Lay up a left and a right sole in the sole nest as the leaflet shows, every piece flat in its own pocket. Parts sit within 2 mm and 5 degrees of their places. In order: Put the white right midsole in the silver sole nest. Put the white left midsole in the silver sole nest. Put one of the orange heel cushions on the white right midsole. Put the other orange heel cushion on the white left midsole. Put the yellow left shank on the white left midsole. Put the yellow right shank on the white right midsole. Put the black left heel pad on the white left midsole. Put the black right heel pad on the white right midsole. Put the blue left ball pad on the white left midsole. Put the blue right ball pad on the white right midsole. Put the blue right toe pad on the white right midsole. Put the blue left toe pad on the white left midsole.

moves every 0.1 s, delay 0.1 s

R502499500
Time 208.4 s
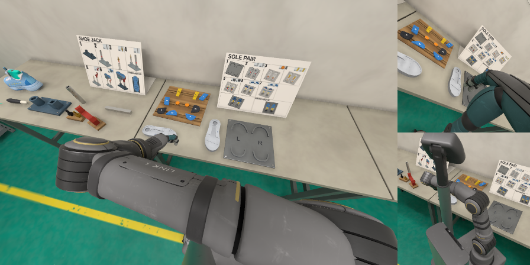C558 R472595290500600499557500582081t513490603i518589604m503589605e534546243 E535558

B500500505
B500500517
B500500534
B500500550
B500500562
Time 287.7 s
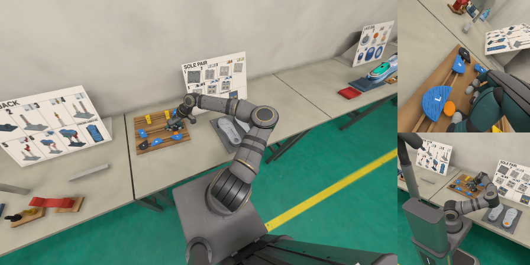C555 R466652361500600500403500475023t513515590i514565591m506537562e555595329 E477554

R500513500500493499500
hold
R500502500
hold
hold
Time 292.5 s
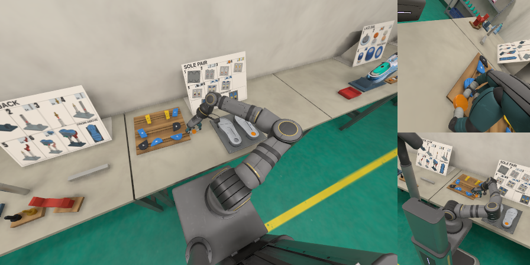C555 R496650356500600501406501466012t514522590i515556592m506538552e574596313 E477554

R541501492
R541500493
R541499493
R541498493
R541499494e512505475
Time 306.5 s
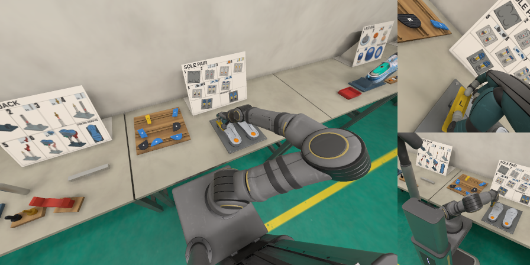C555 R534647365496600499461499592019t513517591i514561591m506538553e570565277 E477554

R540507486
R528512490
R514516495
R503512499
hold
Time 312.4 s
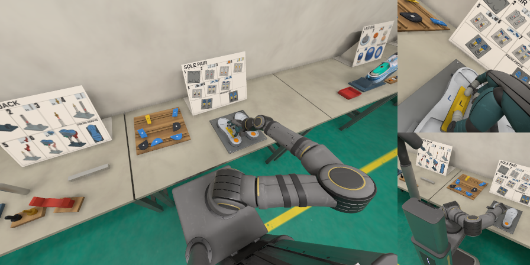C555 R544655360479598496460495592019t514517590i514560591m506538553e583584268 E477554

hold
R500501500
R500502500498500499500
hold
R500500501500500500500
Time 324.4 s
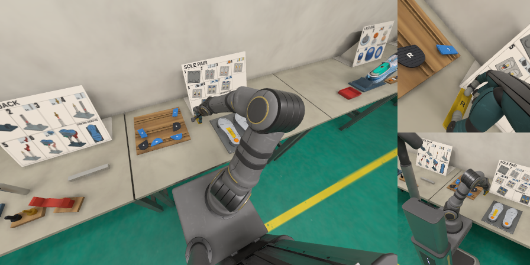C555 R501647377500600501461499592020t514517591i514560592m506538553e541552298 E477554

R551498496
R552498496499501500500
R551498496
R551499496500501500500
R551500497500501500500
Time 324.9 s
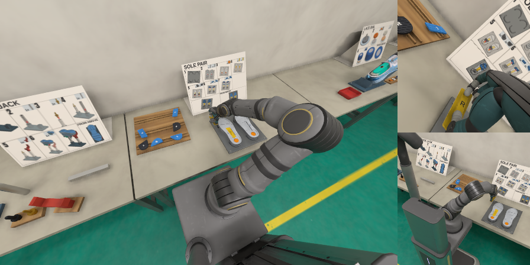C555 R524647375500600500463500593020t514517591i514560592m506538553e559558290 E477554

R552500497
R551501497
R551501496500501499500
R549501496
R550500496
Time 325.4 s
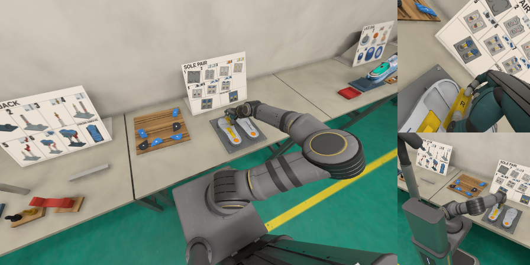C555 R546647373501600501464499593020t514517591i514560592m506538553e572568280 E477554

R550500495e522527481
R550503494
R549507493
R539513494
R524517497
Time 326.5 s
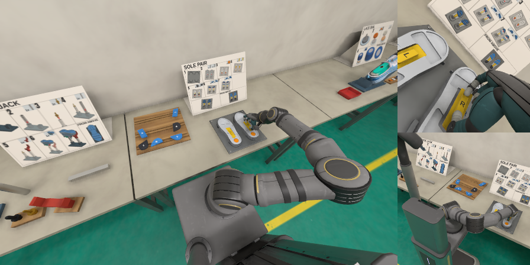C555 R570653370501600501464500593020t514517591i514560592m506538553e582582273 E477554

R499500501499499506500
R499501502498498511500
R500502502497497516500
R500502502497497515500
R500502501498498511500
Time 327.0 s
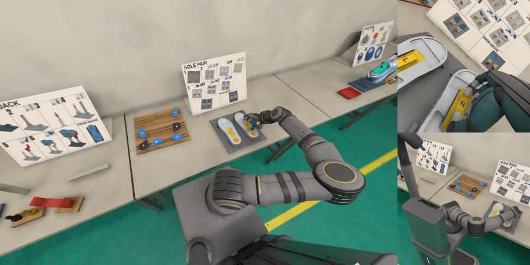C555 R570654371485599498461497592020t514517591i514560592m506538553e585590273 E477554

R499502501
hold
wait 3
R500500500
R500501499
R500502499
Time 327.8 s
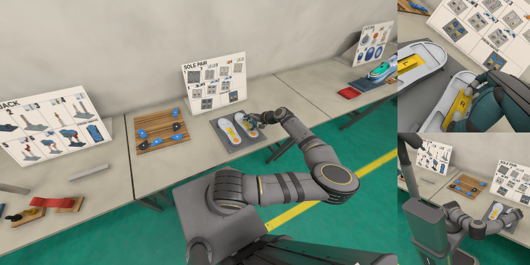C555 R570654371481598497461495592020t514517591i514560592m506538553e586593274 E477554

R500503500
R500504501
R500504501
hold
hold
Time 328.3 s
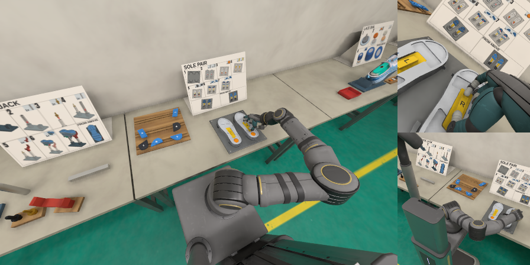C555 R570656370481598497461495592020t514517591i514560592m506538553e586593274 E477554

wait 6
R499499500t499502499i500497499
Rt501500500i500499500
Rt500499500i500501500
Rt500498500i500502500
Rt499497500i500503500
Rt499497500i499504500m500499504
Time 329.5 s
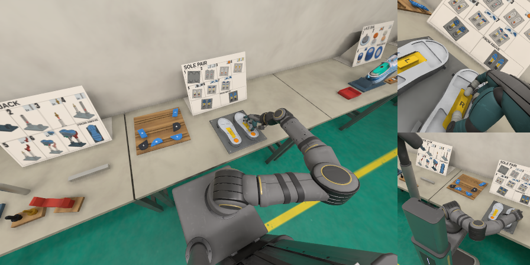C555 R570656370481598497461495592022t514516591i514562592m506538553e586593274 E477554

Rm500500505
Rm500500505
Ri500501500m500500505
Rm500499504
R500497501t500498500i500502500
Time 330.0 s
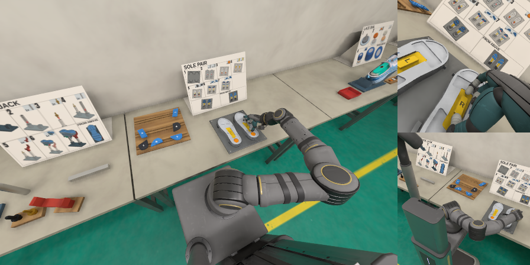C555 R570656370481598497461495592025t513513591i513565592m506537560e586593274 E477554

R500490501
R500488501m500500501
hold
hold
R499499501
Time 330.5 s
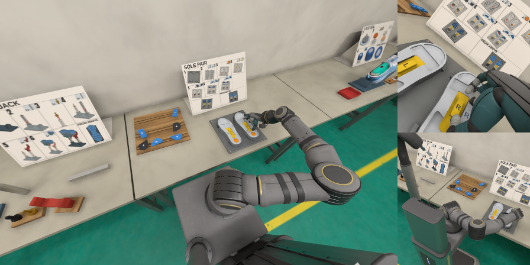C555 R570653370481598497461495592028t513511591i513567592m506536562e586592273 E477554

hold
hold
R493489500500499497500t500499500i500502500
R484480498501499495500e494483495
R469479495501497493500
R456486492501496494500
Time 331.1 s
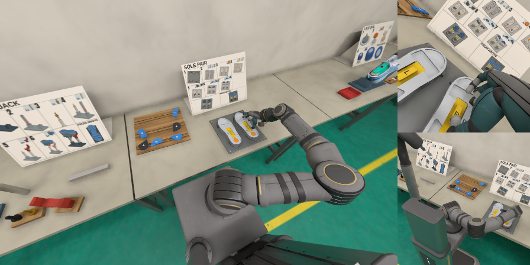C555 R565647370486599498460496591030t513510591i513569592m506536562e584587272 E477554

R447493490501495494500
R444497488501495496500
R444500488501494496500
R444501488500494497500e486479506
R442500488500494497500
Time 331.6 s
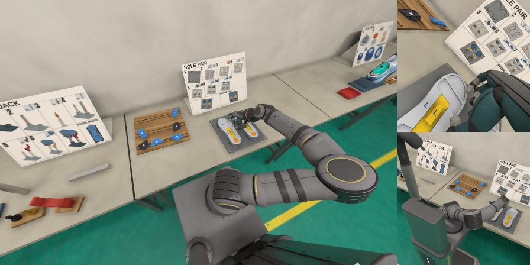C555 R542646365494600498452499588030t513510591i513569592m506536562e578575273 E477554

R441500488500494498500
R442500489501494498500
R444501490501494499500
R445501491501494499500
R445501490500494499500
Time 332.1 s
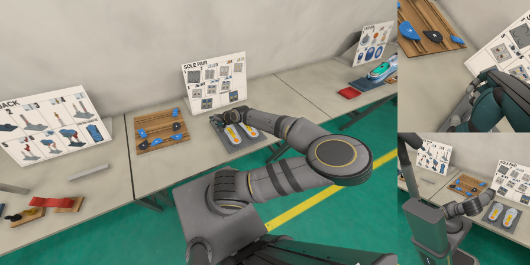C555 R517646360497600499444500583030t513510591i513569592m506536562e567563279 E477554

R444500489500495499500
R444500487500495499500
R443500486501495499500
R444501486501495499500
R444501487501496499500
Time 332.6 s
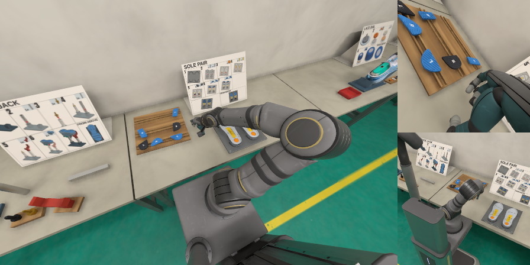C555 R492646354500600499438501579030t513510591i513569592m506536562e549552286 E477554

R444499488500496500500
R443498489500496500500
R444498489500496500500
R447498489501497500500
R450498489501497500500e466498504
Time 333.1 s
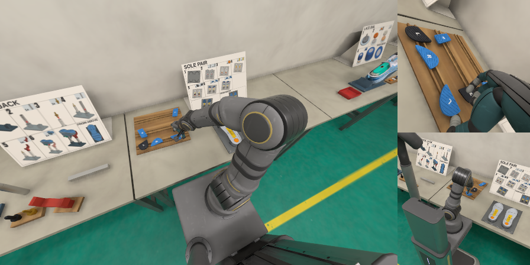C555 R468646349501600499434501575030t513510591i513569592m506536562e528547289 E477554

R452499489
R452500489500498500500e478504514
R450500489
R448501489
R446502488
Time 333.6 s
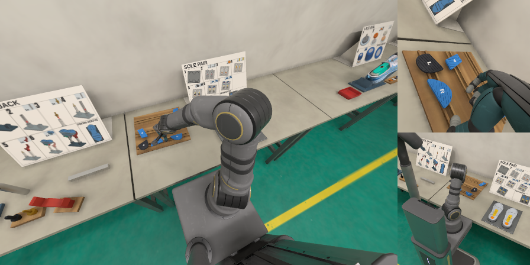C555 R446646344502600500432501574030t513510591i513569592m506536562e517549295 E477554

R446507487
R450510487
R460510490
R472507494e483512515
R486503497
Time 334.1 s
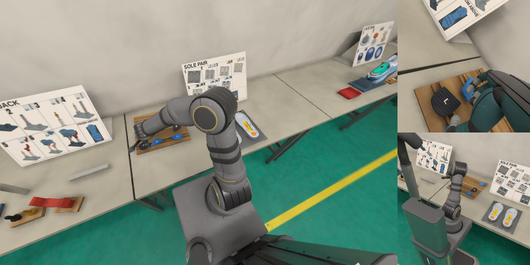C555 R426649339502600500432502574030t513510591i513569592m506536562e506555304 E477554

hold
hold
hold
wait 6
Rt500498504i500503505m499500505
Rt502492510i501510511m499506522
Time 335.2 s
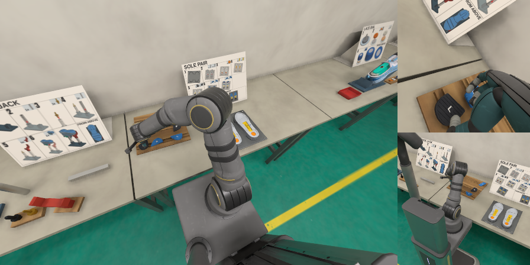C555 R424650339501600500432501574030t513510591i513569592m505536563e505556305 E477554

Rt500485512i503516512m498528538
Rt500483508i504513507m499547535
R501499501i502507502m500542519
Rt499495501i502503500m499528505
Rt499497500m500513500
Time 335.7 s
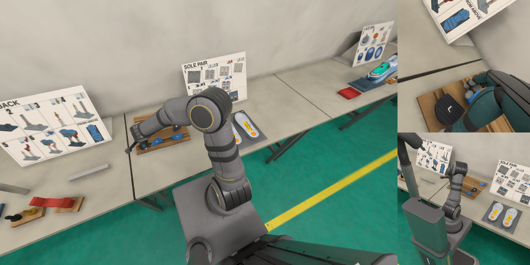C555 R425650339501600500432501574080t514491604i516588604m504580605e505556305 E477554

R501500500
R501501500t500503501i500498501m500497500
R501505500500499500500t500509501i500492501m500490500
R502509500t500511501i500489501m500489500
R502512500t500510501i500490501m500494500
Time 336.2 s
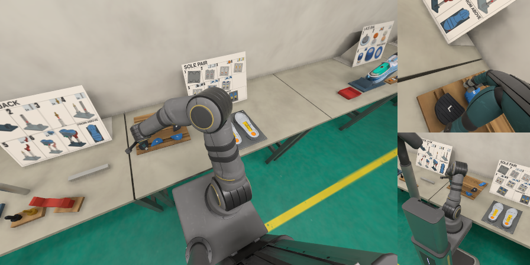C555 R425651339501600500432501573074t513496605i518583606m504582606e505556305 E477554

R501512500500500501500t500504501i500498501m499500500
R500511500t499500500i500499500m500498500
R500509501t500501499i500499499m500496500
R501506500t500500499i500499499
R501503500t500502500i500497500
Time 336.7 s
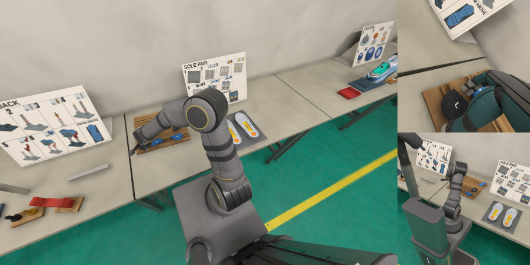C555 R425656339501600500432500573062t513502605i518577606m504576606e503558307 E477554

Rt500503500i500498500m500498500
Rt500507500i500495500m500497499
R501500501t499500500i500501500m500499500
Rt500504500i500497500m500497500
Rt500501500i500498500
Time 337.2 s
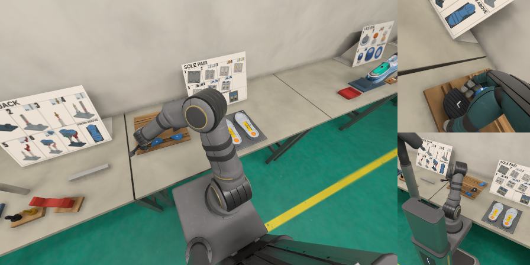C555 R425656339501600500432500573055t513506605i518574606m504572605e503558307 E477554

Rt500503500i500496500m500495500
Rt500504500i500496500m500495500
Ri500496500m500495500
Rt500504500i500496500m500495500
Rt500499500i500495500m499500500
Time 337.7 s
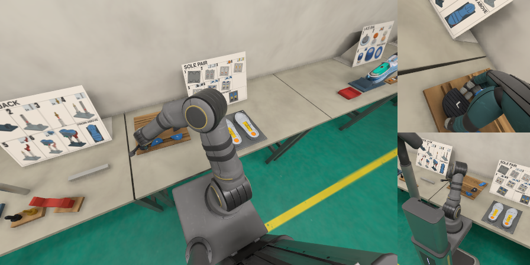C555 R425656339501600500432500573045t513510605i517568606m504567606e503558307 E477554

Ri500495500m500501500
Rt500502500i500499500m500498500
Rt500508499i500498499m500497499
Rt501511499i500497499m500496499
Rt501509499
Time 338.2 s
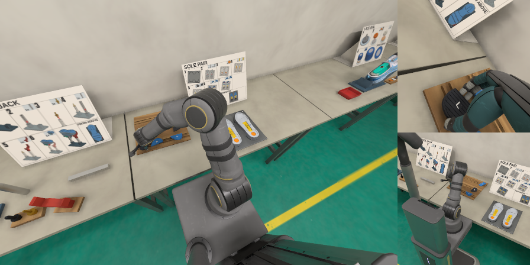C555 R425656339501600500432500573044t513510604i518566605m503566605e503558307 E477554

Rt500509499i500494499m500496499
hold
hold
R500497500
R500494500
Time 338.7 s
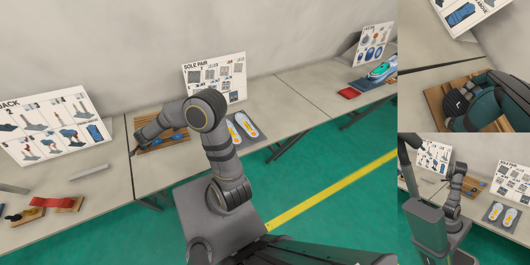C555 R425656339501600500432500573043t513510604i518566605m503566605e503558307 E477554

R500489501
R501488501
R501490501
hold
hold
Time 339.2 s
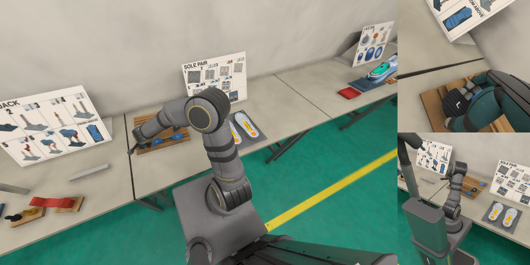C555 R425652339500600500432500573043t513510604i518566605m503566605e504556305 E477554

hold
R508492502
R517485505
R530482510
R539485513
R546491515
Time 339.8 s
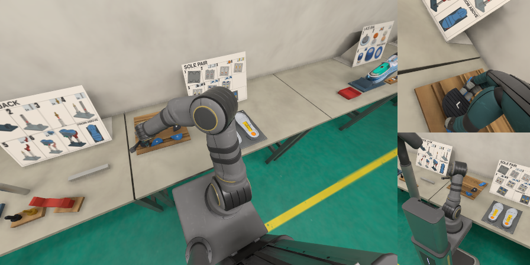C555 R432648341500600500432500573043t513510604i518566605m503566605e511552300 E477554

R549495515
R550497515
R550497516499501500500
R549497517
R549498517
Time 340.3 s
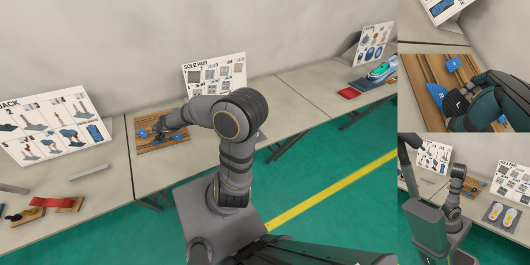C555 R453645347500600500432500573043t513510604i518566605m503566605e521548293 E477554

R550498518499501500500e542503503
R550498518
R550497519
R549497518500501501500
R550498517
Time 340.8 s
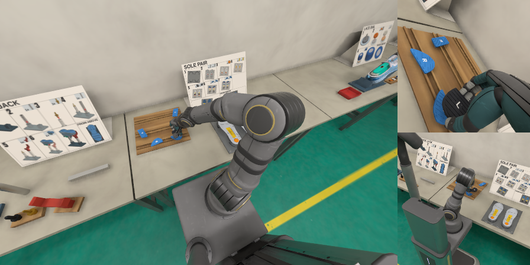C555 R474645355499600499432500574043t513510604i518566605m503566605e541551294 E477554

R550499515499501501500
R550500513
R550500512
R550500508499501501500
R551500504498501501500
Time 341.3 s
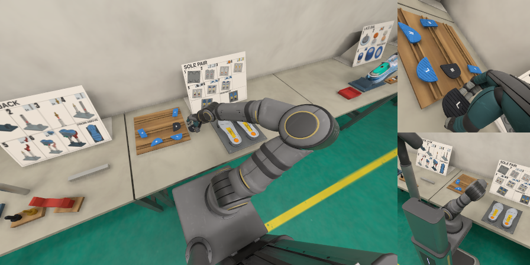C555 R496644360498600498433500574043t513510604i518566605m503566605e562561290 E477554

R552500499498501501500e541531475
R551501496498501501500
R551500492
R550500489498500501500
R549500487
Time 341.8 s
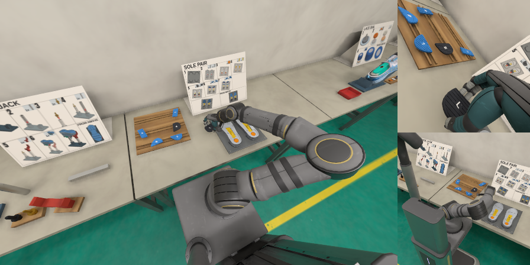C555 R519645359495600496434500575043t513510604i518566605m503566605e578574277 E477554

R549501487499500501500
R548501486
R548501485499501500500
R547504482
R544507480
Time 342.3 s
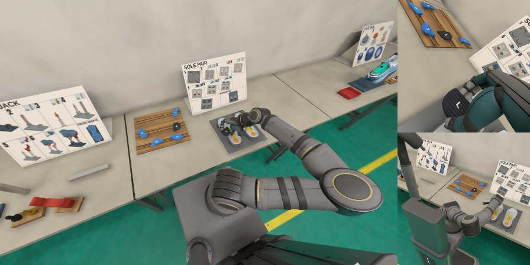C555 R540645352494600495435500576043t513510604i518566605m503566605e582585262 E477554

R531512485
R516516491
R504513498
hold
hold
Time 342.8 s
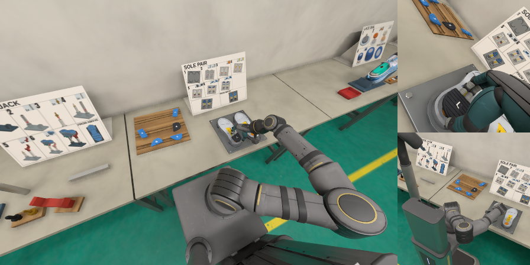C555 R551650347494600495435500576043t513510604i518566605m503566605e582589256 E477554

hold
hold
hold
R499500501
R498500501
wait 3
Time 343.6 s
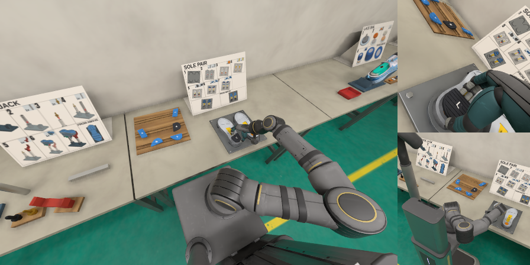C555 R550650347494600494435501576043t513510604i518566605m503566605e582588257 E477554

hold
R500502502
R499503502
R499504502
R499504501
R500504501
R500504501
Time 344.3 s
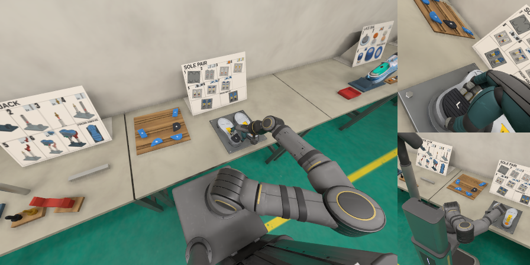C555 R550652347494600494435501576043t513510604i518566605m503566605e582589257 E477554

hold
hold
hold
R500500500
hold
hold
R499500500
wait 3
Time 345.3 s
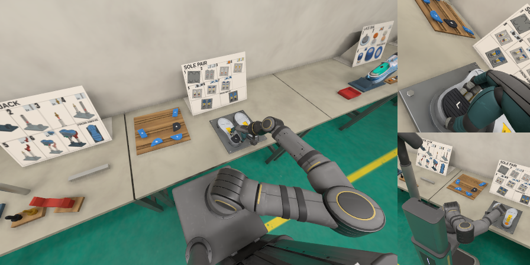C555 R550652347494600495435500576043t513510604i518566605m503566605e582589257 E477554

Rt501507500i499496500
Rt500502500i500499500m500499500
Rt500499500i500501500m500501500
Rt500499500m500502500
Rt500499500i500502500m500502500
Rt500498500i500503500m500503500
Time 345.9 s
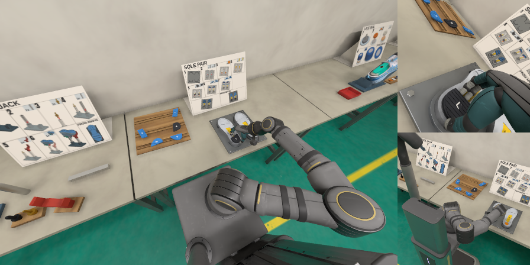C555 R550652347494600495435500576046t513508604i517567605m503567605e582589257 E477554

Rm500502500
Rt500499500
Ri500502500
hold
Rm500501500
R500497501e500502499
R500492500t500498500i500503500m500503500
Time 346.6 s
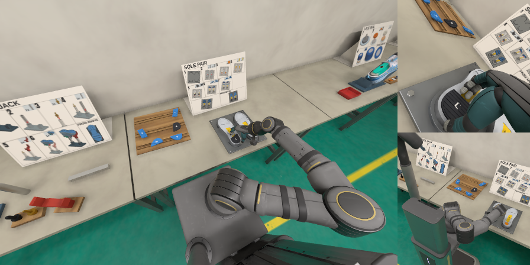C555 R550652347494600494435501576051t513507604i518570605m503569605e582589257 E477554

R500486501m500504500
R499484500
R499488501
hold
hold
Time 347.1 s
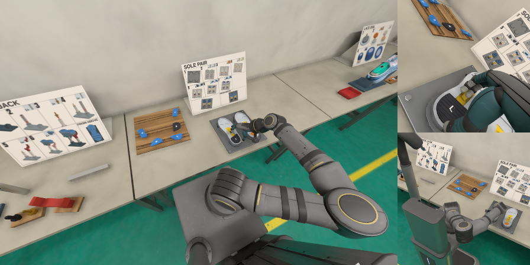C555 R550647347495600495435501576055t513505605i518573605m503573605e582587256 E477554

hold
R491496507500499499500
R482492515501496498500t500499500i500502500m500501500
R469490523502492497500
R462492526503488497500t500498500i500502500m500502500
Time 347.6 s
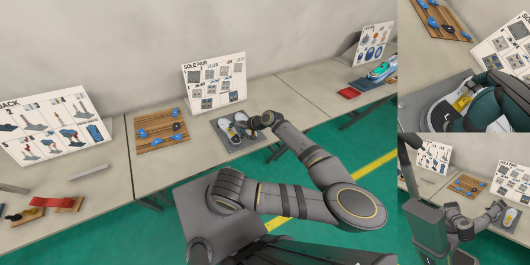C555 R545645351497600495432501573057t513504605i518574605m503574605e582585262 E477554

R456495524505484497500
R454498521506482497500t500498500i500502500m500502500e503501540
R454499517506481497500
R455499515506481497500t500498500i500502500m500502500
R455499513506481497500
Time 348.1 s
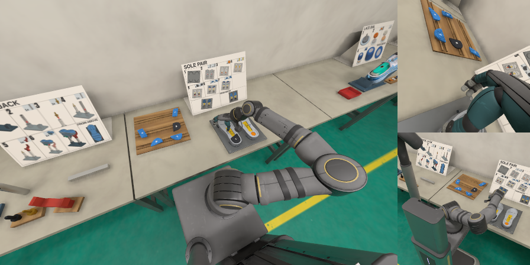C555 R526643360502600503415500553062t513502605i518577605m503576605e583584280 E477554

R454499511506480498500
R453499511506480499500
R452499511506480499500
R451500512506481499500
R450501512506481499500
